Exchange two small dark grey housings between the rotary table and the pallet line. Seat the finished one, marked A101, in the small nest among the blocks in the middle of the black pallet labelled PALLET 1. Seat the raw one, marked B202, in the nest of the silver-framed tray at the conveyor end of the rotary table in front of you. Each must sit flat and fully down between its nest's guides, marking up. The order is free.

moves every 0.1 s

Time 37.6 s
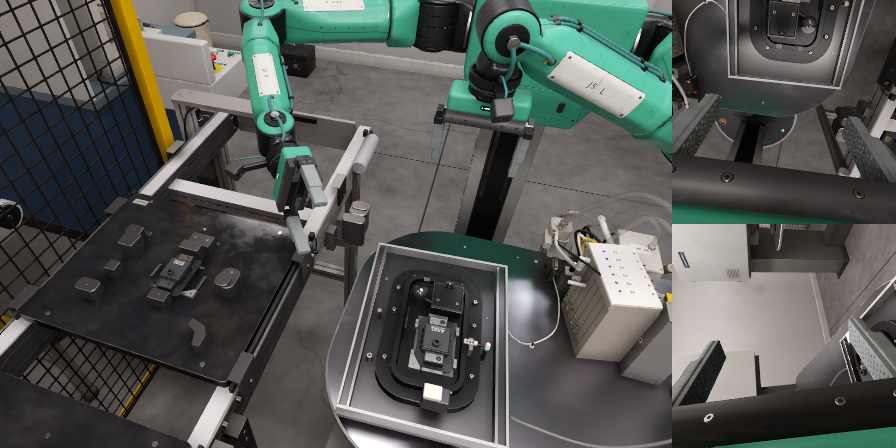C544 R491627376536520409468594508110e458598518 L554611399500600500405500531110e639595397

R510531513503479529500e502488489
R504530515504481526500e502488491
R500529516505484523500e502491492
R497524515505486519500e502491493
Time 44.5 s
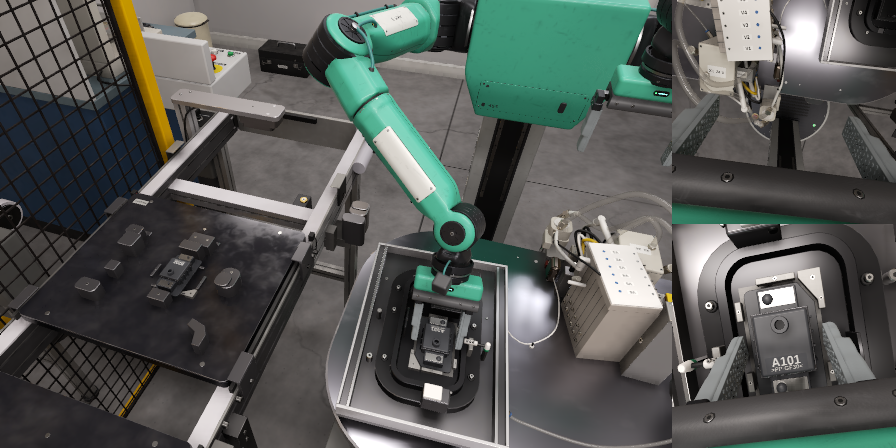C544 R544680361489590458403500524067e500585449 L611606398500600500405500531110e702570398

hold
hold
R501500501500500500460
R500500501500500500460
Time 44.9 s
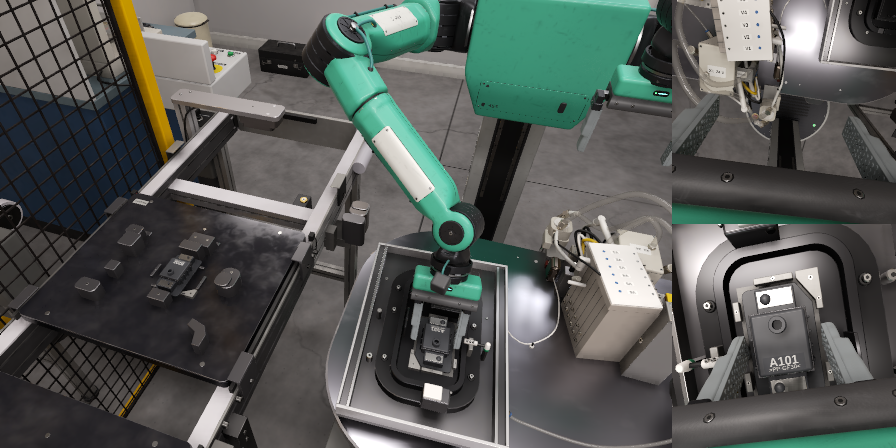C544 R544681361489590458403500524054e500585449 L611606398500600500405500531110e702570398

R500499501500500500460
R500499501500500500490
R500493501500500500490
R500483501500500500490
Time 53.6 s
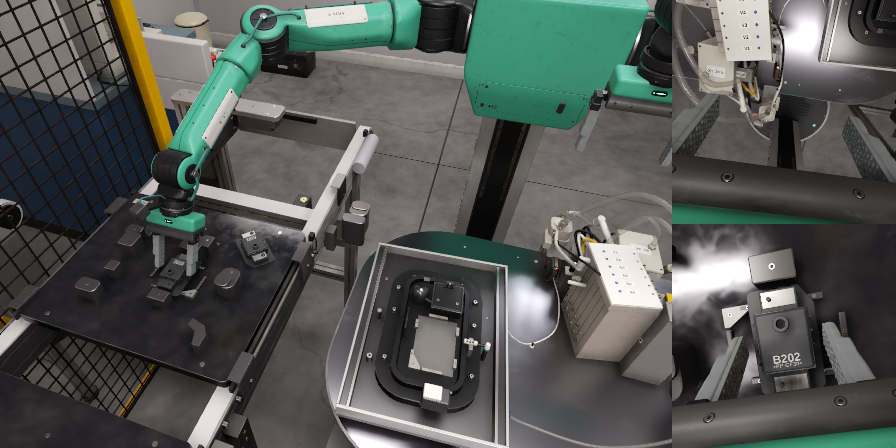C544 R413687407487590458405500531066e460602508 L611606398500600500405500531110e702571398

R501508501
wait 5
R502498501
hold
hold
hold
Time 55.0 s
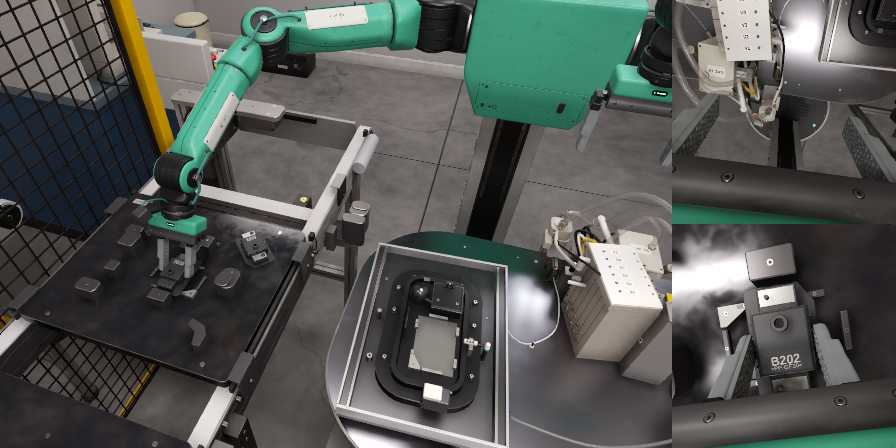C544 R413689407486590458405500531051e460603507 L611606398500600500405500531110e702571398

R502492501500500500490
R502483501500500500490e500493499
R503474500e500488500
R505467499500499500500
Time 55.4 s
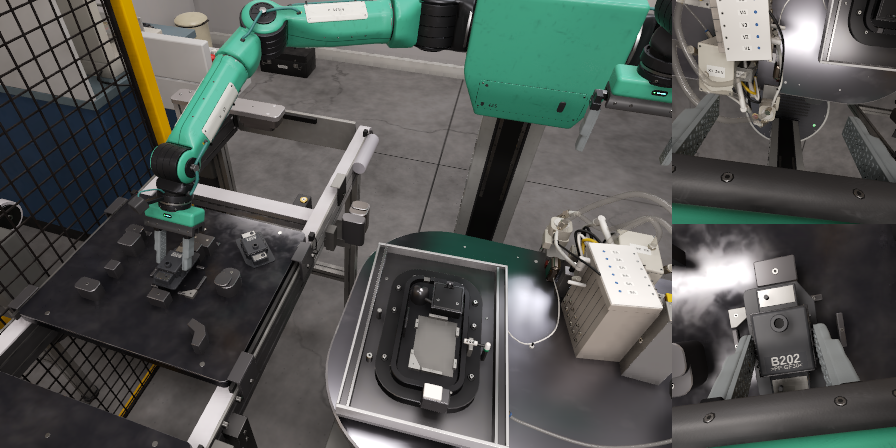C544 R414681407486590458405500531051e460599509 L611606398500600500405500531110e702571398

R514470497
R528479493
R539488489e500497500
R547494486500499500500
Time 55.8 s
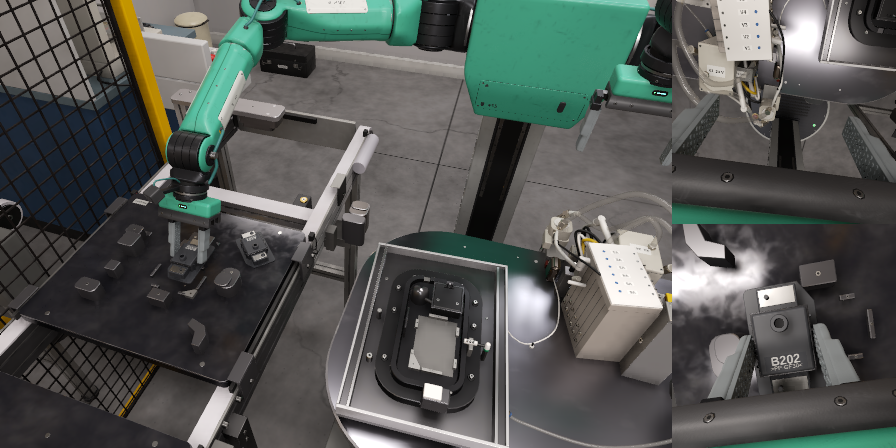C544 R424673404486590458405500530051e459595512 L611606398500600500405500531110e702571398

R550496484
R550494482
R550494482500499500500
R551494483e506490479
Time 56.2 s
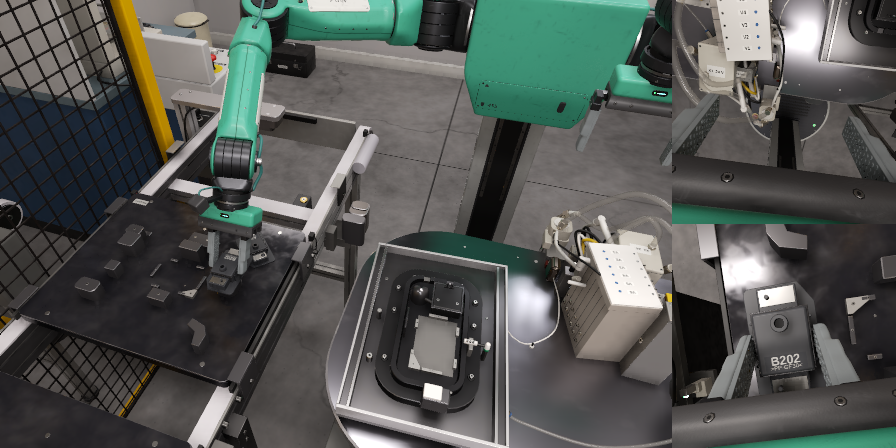C544 R448672395487590458404499529051e460593508 L611606398500600500405500531110e702571398

R551495484
R549495484500499500500
R549496484
R550497483
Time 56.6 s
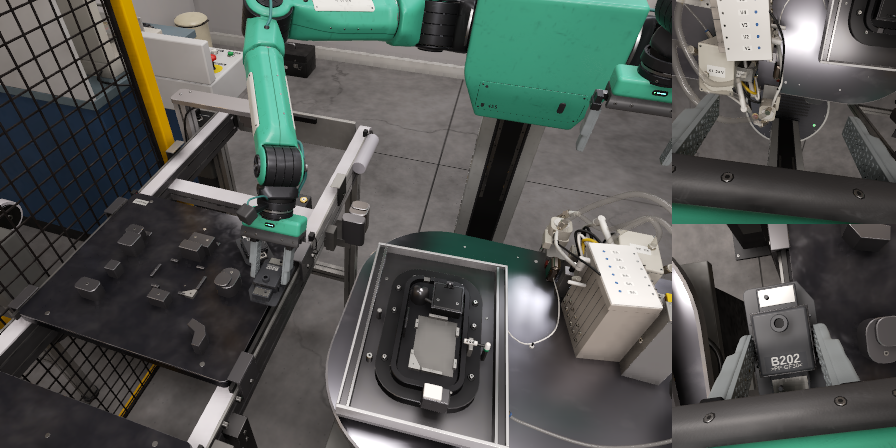C544 R470670387487590458404499528051e463589499 L611606398500600500405500531110e702571398

R551496482500499500500e512493470
R551496482e515492466
R550496482e516493467
R550497483500499500500e517495468
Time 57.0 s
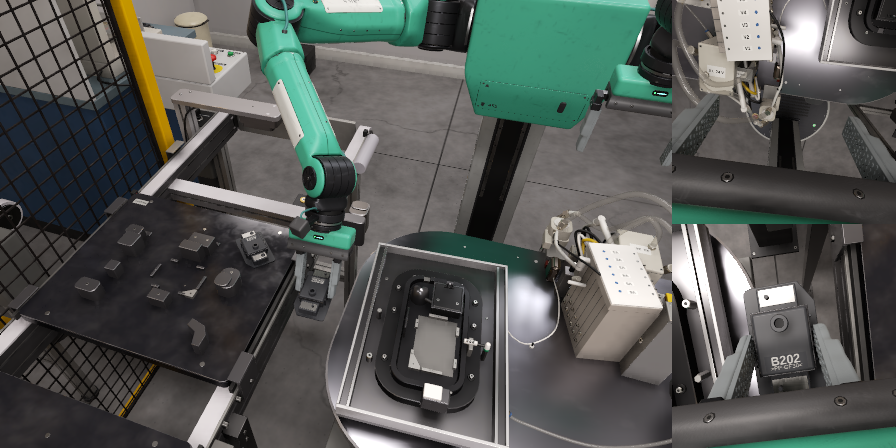C544 R492669379487590458404499527051e469585485 L611606398500600500405500531110e702571398

R550496483e519496467
R550495484e521496467
R550494485499499500500e521496470
R549495486e523498469
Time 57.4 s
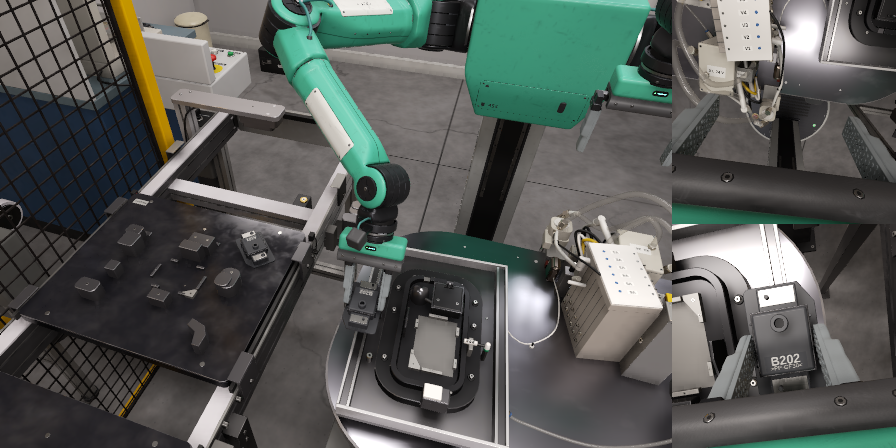C544 R514668371488590457403499526051e478583472 L611606398500600500405500531110e702571398

R550496485500499500500e526499468
R551496483e530500466
R550497483500499500500e531500468
R547499485e530502471
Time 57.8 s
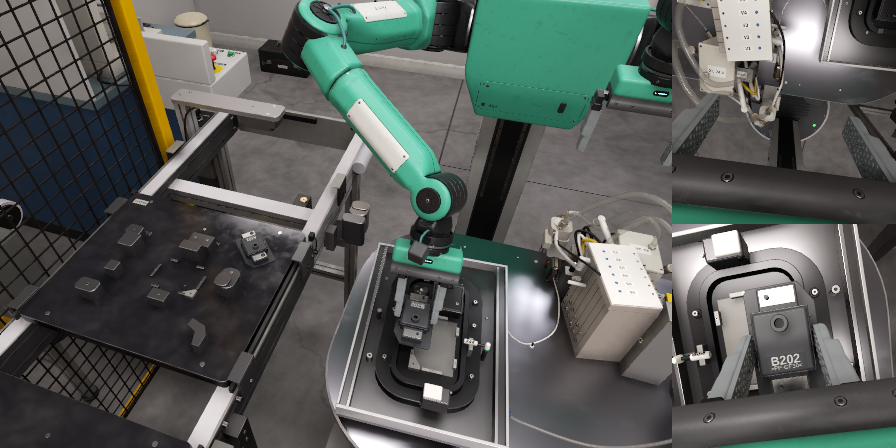C544 R536667363488590458403499525051e490582458 L611606398500600500405500531110e702571398

R537505490e524507477
R522515495e516512484
R508520498e509513490
R501520500
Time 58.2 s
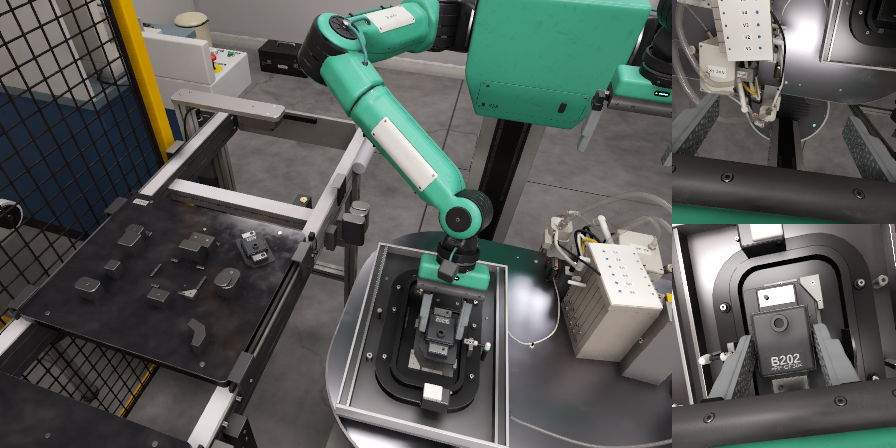C544 R545674361488590458403499525051e498585451 L611606398500600500405500531110e702571398

R500513501
R500505501500499500500
hold
hold
hold
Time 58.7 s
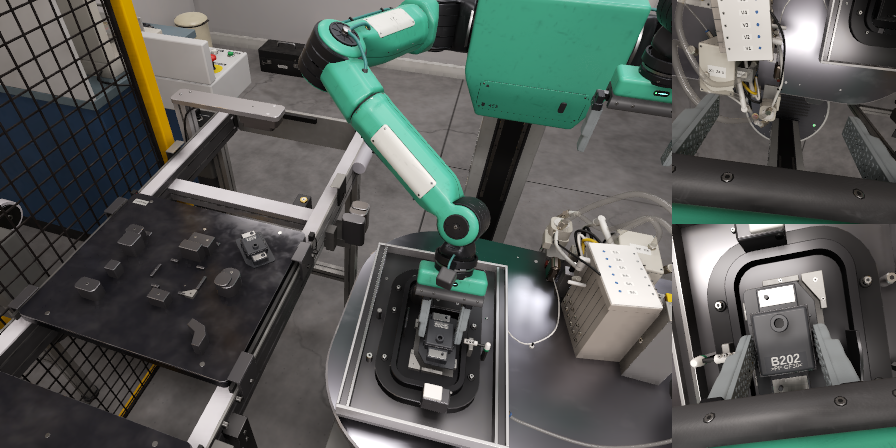C544 R545677360489590458403499524051e498588450 L611606398500600500405500531110e702571398

hold
hold
R498500502
hold
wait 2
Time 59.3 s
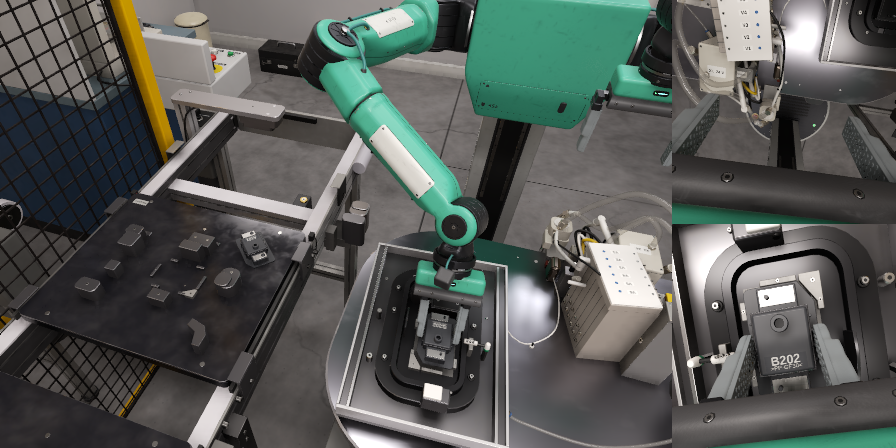C544 R544677361489590458403499524051e497588450 L611606398500600500405500531110e702571398

hold
R500501501
R499503502
R499504502
R500504501
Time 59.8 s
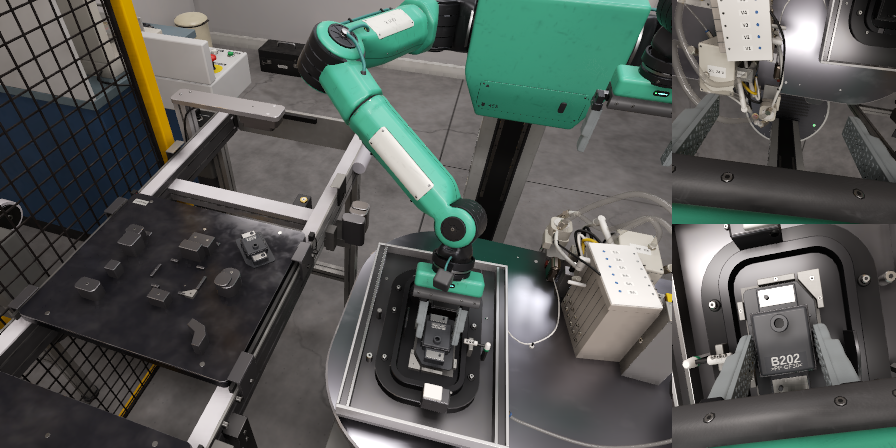C544 R544679361489590458403499524051e497589450 L611606398500600500405500531110e702571398

R500504501500501500500
R500504501
R501504501
R501504502
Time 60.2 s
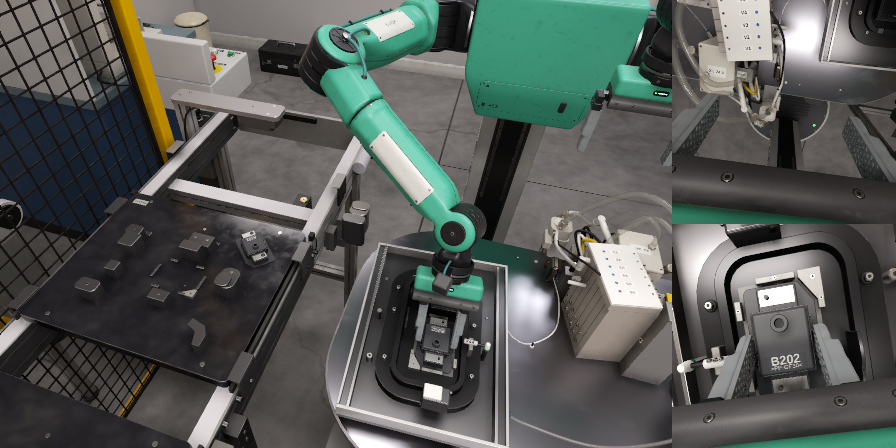C544 R544681360489590458403499525051e498590449 L611606398500600500405500531110e702571398

R500505502
R500499501500500500500
hold
R500499501
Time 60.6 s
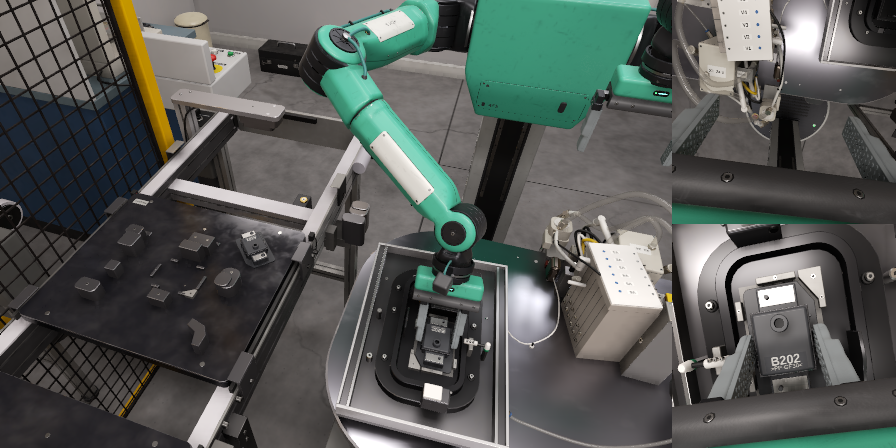C544 R544681360489590458403499525051e498590449 L611606398500600500405500531110e702571398

hold
hold
hold
R500499502500500500517
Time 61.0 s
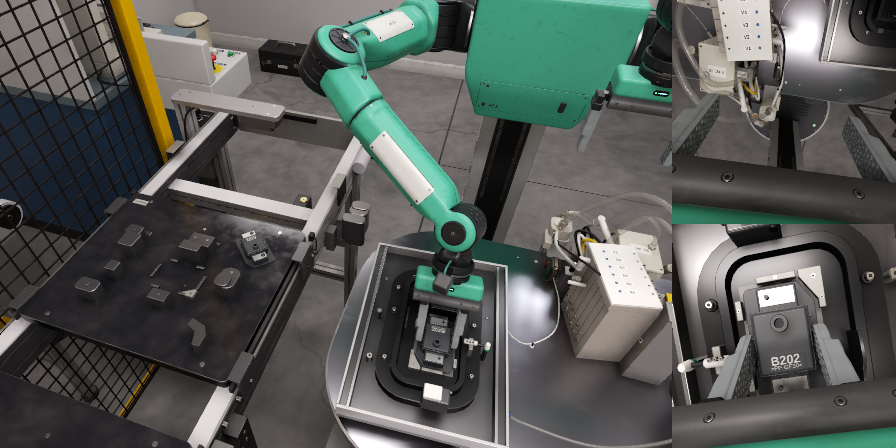C544 R544681361489590458403499525051e498590450 L611606398500600500405500531110e702571398

hold
hold
hold
hold
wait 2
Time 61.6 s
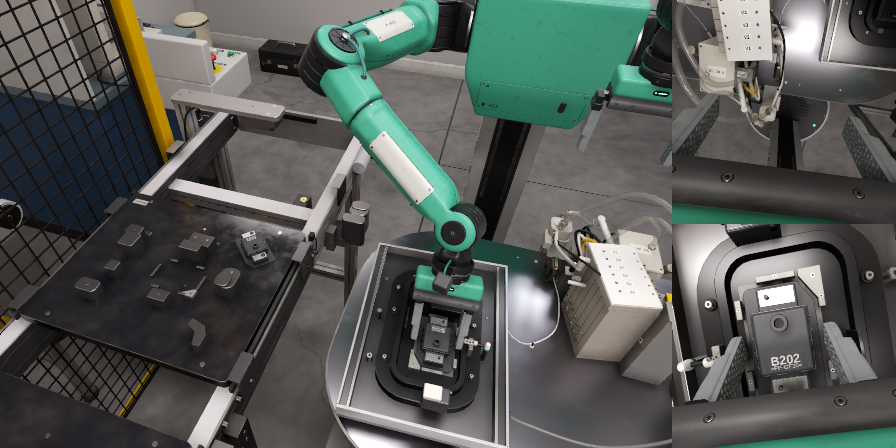C544 R544681361489590458403499525068e498590450 L611606398500600500405500531110e702571398

hold
R500495501
R499484501
R499475502500501500500
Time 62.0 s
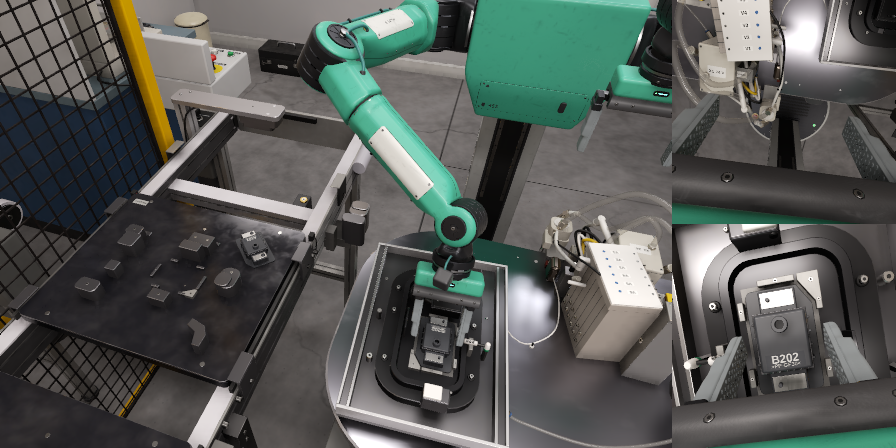C544 R544676361488590458403499525068e497589450 L611606398500600500405500531110e702571398

R498471503500503500500
R491476507500506500500
R478487517501508499500e487490513
R467496526501510499500
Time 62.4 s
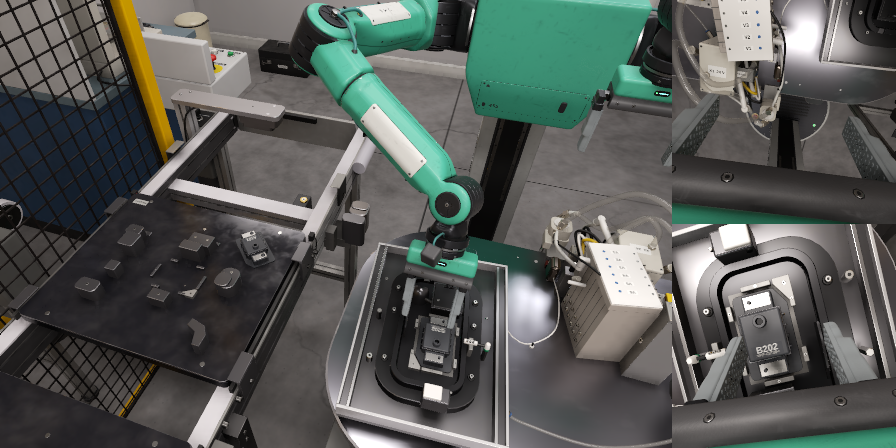C544 R537668366485590460406500535068e493583455 L611606398500600500405500531110e702571398

R460500531500511499500
R457503533501511499500
R457503533501511500500e476499528
R457503533501511500500e477500529
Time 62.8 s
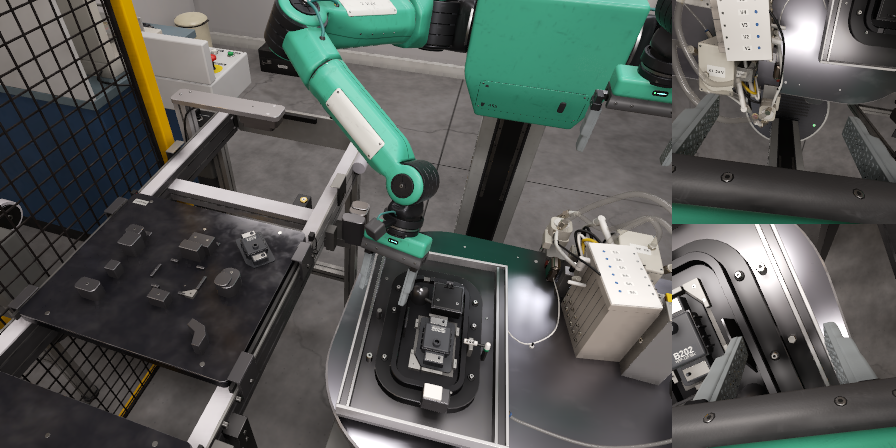C544 R518670380479591463413501550068e481582468 L611606398500600500405500531110e702571398

R457503533501511500500e477502531
R455504534501511499500e477504534
R455503534501511499500e475514538
R456503533501511500500e477517538
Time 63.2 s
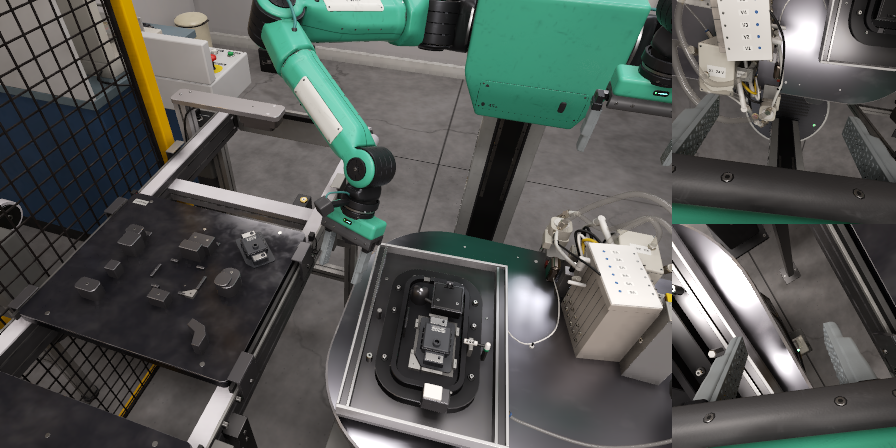C544 R498672395475591468423501564068e470584485 L611606398500600500405500531110e702571398

R455504533501511500500e482511536
R456503533501511500500e485507536
R457504533501512500500e486510537
R458505533501512499500e488516536
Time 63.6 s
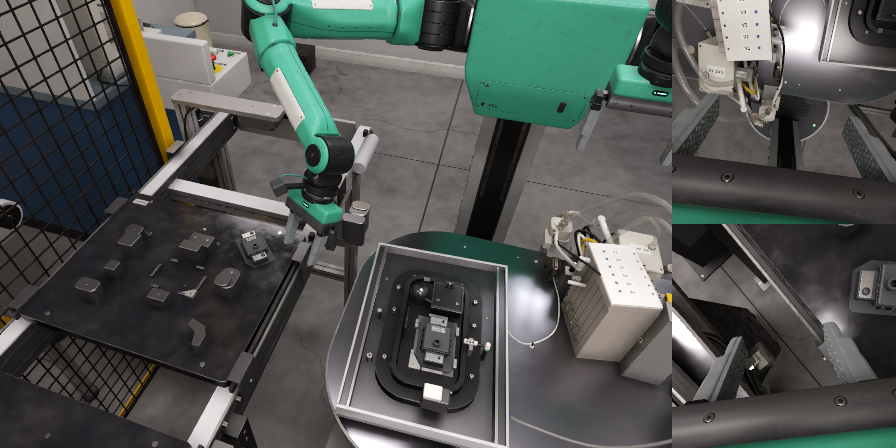C544 R478674409470592474436501577068e462589502 L611606398500600500405500531110e702571398

R458504532501511500500e490515535
R457503531501511500500e493510532
R458503530501511500500e495506530
R463504528501510500500e497505524
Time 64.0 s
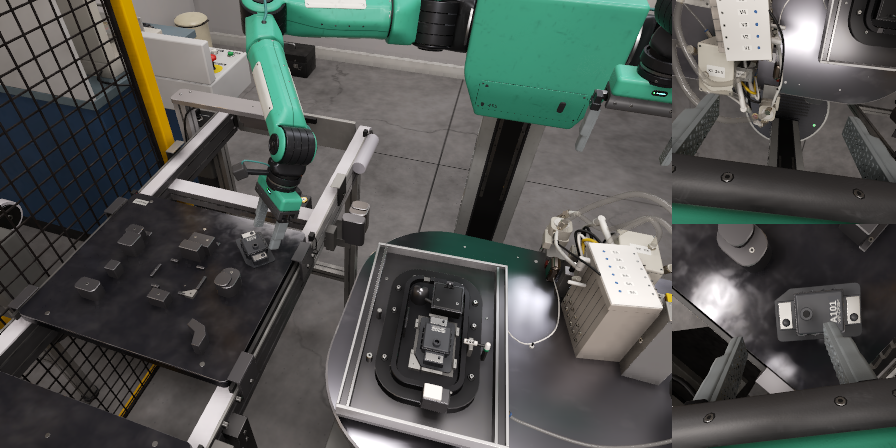C544 R459676423467593481450500586068e458594519 L611606398500600500405500531110e702571398

R472502522500507500500e498506519
R483501515500505500500e499504512
R493500508
hold
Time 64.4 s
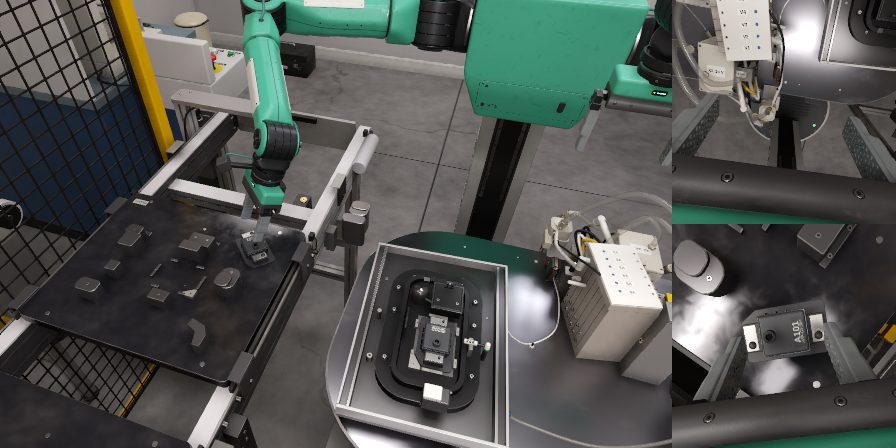C544 R452677429467593483455500589068e458596526 L611606398500600500405500531110e702571398

hold
hold
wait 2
R502498500
hold
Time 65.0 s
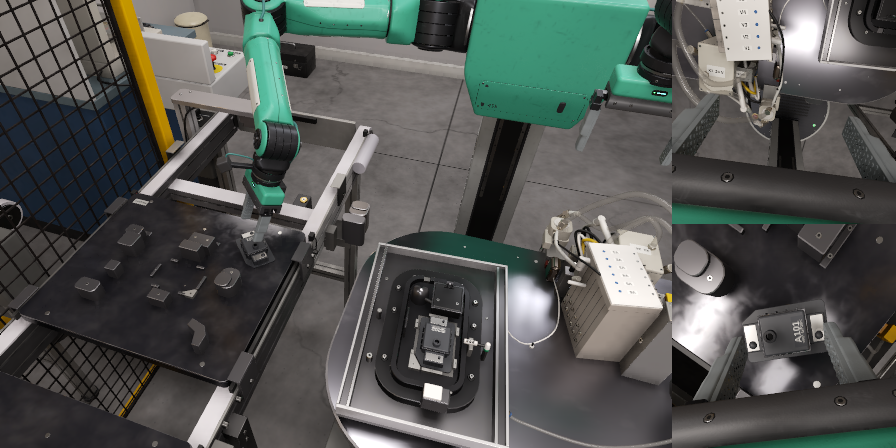C544 R452677428467593483455500589068e458596525 L611606398500600500405500531110e702571398

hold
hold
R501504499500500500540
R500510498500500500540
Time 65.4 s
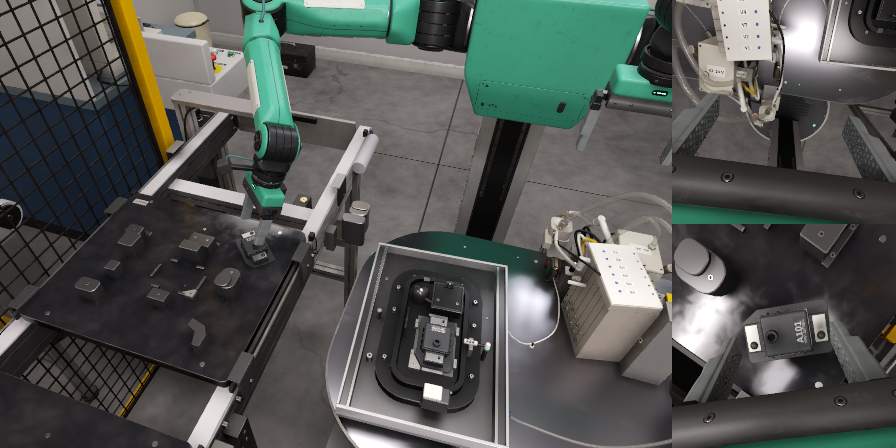C544 R452678428467593483455500589090e458596525 L611606398500600500405500531110e702571398

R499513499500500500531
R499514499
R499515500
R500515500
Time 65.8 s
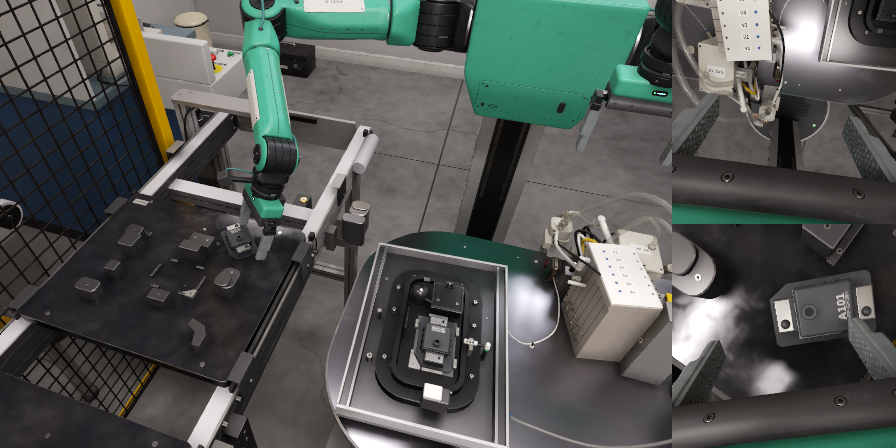C544 R451686427467593483455500589110e458598522 L611606398500600500405500531110e702571398

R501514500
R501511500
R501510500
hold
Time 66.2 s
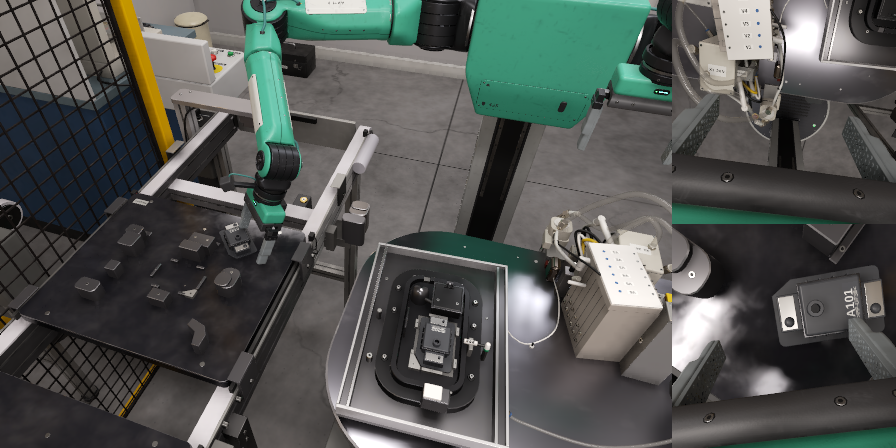C544 R451688427465592484455498589110e458598519 L611605399500600500405500531110e702571398

hold
hold
R501501500
R502494500
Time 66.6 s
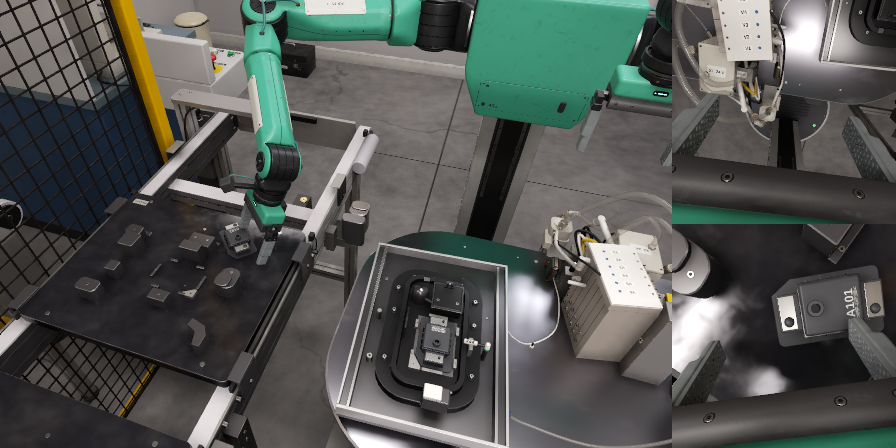C544 R451688427465593485455497589110e458598519 L611606398500600500405500531110e702571398

R501482500
R501473502
R502475503
R502482501
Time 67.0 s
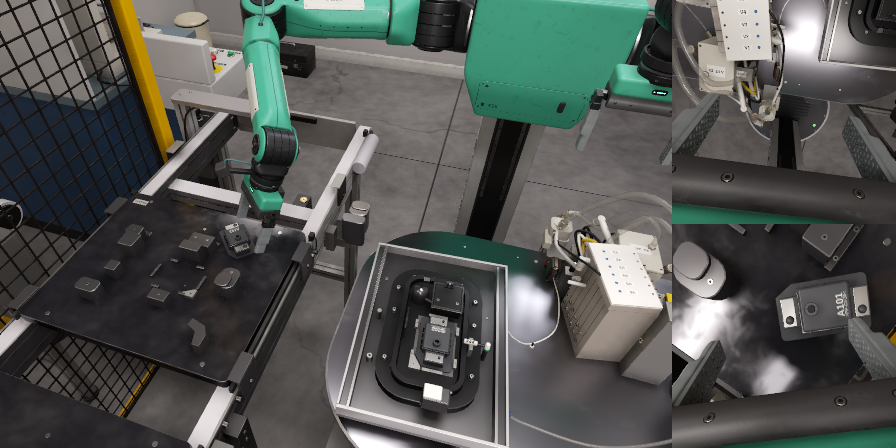C544 R451678427467593483455500589110e458597524 L611605398500600500405500531110e702571398

R501491500
R501497500
hold
R501498501
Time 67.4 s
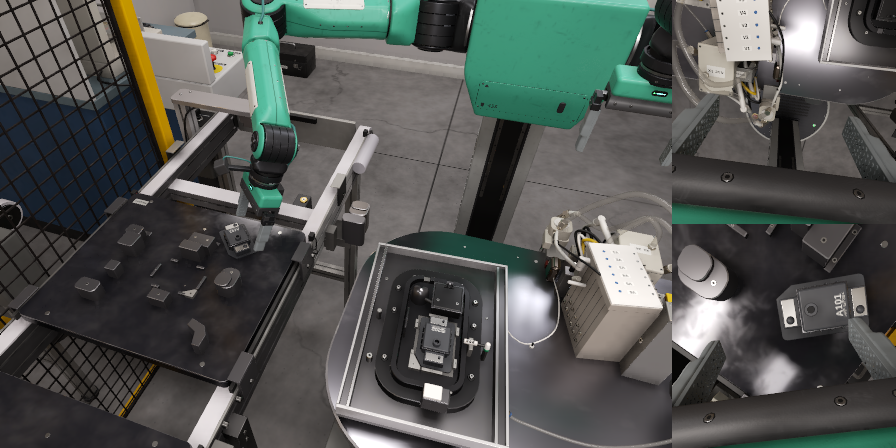C544 R451677427467593483455500589110e458597524 L611606398500600500405500531110e702571398

hold
hold
R492501506
R482504511
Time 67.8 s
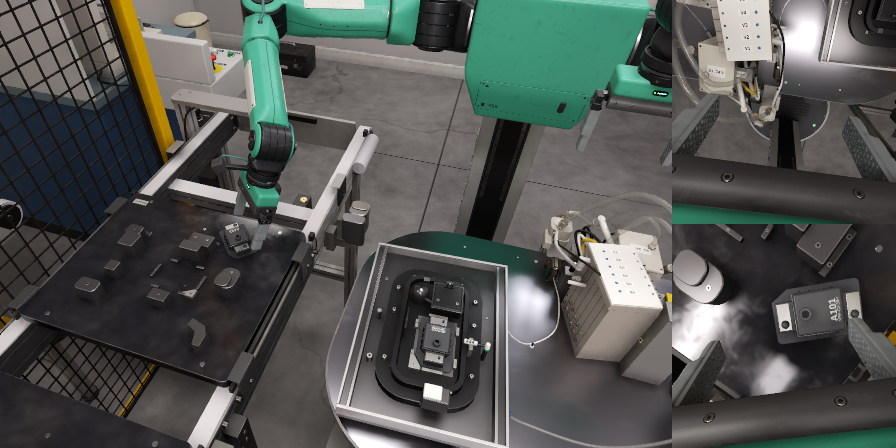C544 R448678429467593483455500589110e458597526 L611606398500600500405500531110e702571398

R477507515
R478510515500501501500
R486515510
R495518504
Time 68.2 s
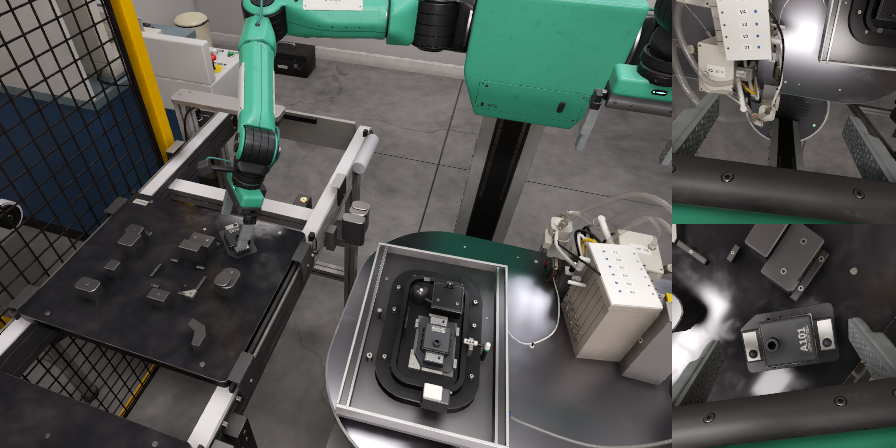C544 R440684433466593483456500590110e458600530 L611605398500600500405500531110e702571398

R500518501e500501491
R501516501e500500490
R502509501
hold
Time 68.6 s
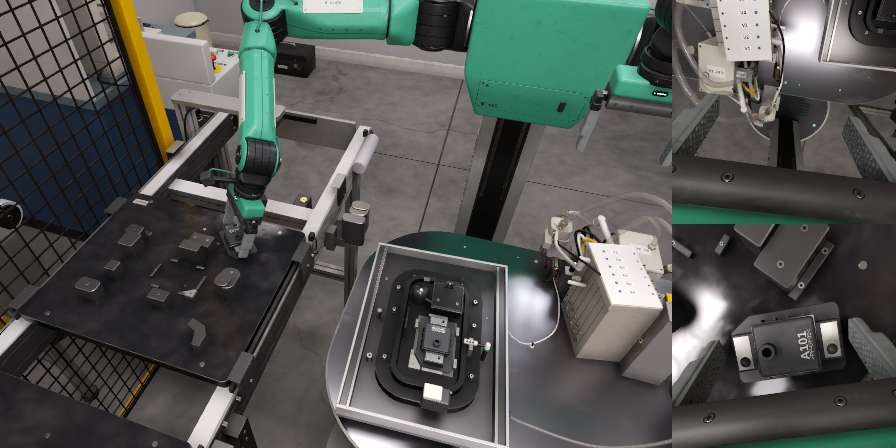C544 R440690433466593483456500590110e458600528 L611606398500600500405500531110e702571398

hold
hold
R501499500500500500460
R501499500500500500460
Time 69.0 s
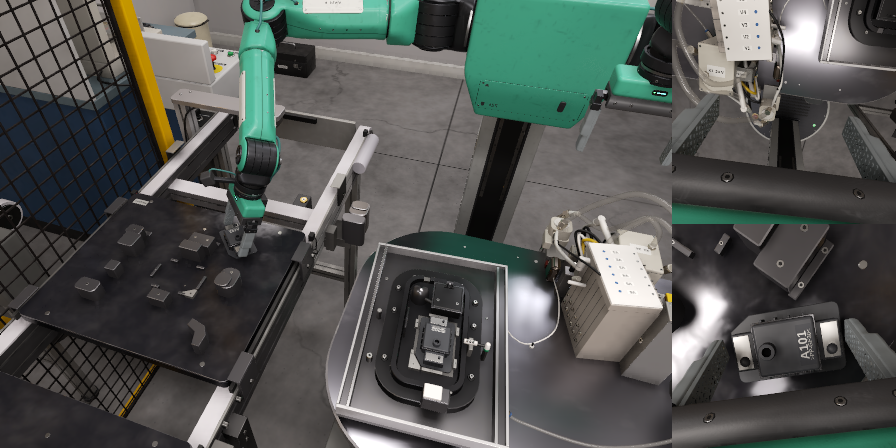C544 R440690433466593483456500590094e458600528 L611606398500600500405500531110e702571398

R501498501500500500460
R501498501500500500490
R501497501500500500490
R501489501500500500490
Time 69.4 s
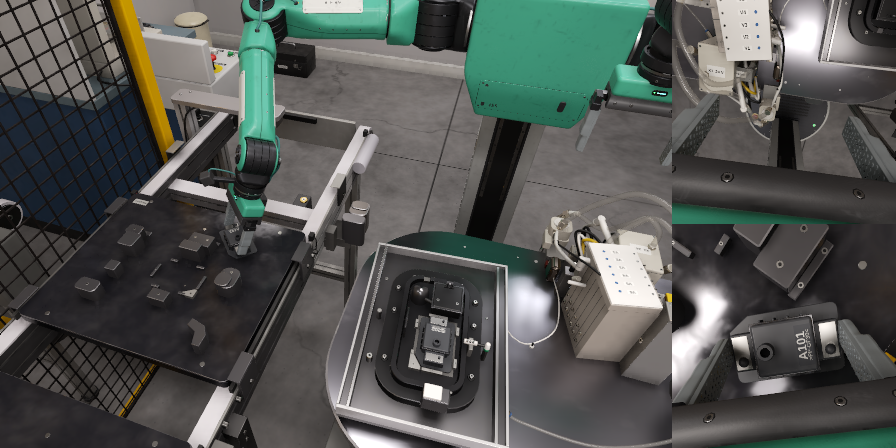C544 R440689434466593484456500590093e458600528 L611606398500600500405500531110e702571398

R501479500500499500500
R501473499500494500500
R500471498500489500500
R496477495500488500500
